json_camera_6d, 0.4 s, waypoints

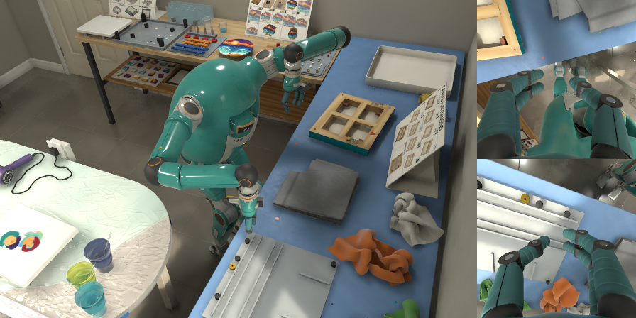R 39 222 1373, 6 74 67, 8 -67 74, 20, tips 0 -19 146, 12 18 147, -12 18 147. L 220 -218 1679, 7 74 67, -69 52 -50, 40, tips 0 29 146, 12 -28 147, -12 -28 147. Base. Camera 2027, -7 -74 -67
{"right": {"position": [0.039, 0.222, 1.373], "rotation": [-0.995, -0.012, 0.102, 0.084, -0.671, 0.736], "gripper": 0.020, "thumb": [0.000, -0.019, 0.146], "index": [0.012, 0.018, 0.147], "middle": [-0.012, 0.018, 0.147]}, "left": {"position": [0.220, -0.218, 1.679], "rotation": [0.724, 0.422, -0.546, -0.686, 0.525, -0.504], "gripper": 0.040, "thumb": [0.000, 0.029, 0.146], "index": [0.012, -0.028, 0.147], "middle": [-0.012, -0.028, 0.147]}, "base": [0.000, 0.000, 0.000]}

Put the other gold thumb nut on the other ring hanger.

{"right": {"position": [0.023, 0.237, 1.366], "rotation": [-0.998, 0.043, 0.040, 0.000, -0.670, 0.743], "gripper": 0.025, "thumb": [0.000, -0.022, 0.146], "index": [0.012, 0.021, 0.147], "middle": [-0.012, 0.021, 0.147]}, "left": {"position": [0.220, -0.218, 1.679], "rotation": [0.730, 0.421, -0.539, -0.680, 0.524, -0.513], "gripper": 0.040, "thumb": [0.000, 0.029, 0.146], "index": [0.012, -0.028, 0.147], "middle": [-0.012, -0.028, 0.147]}, "base": [0.000, 0.000, -0.001]}
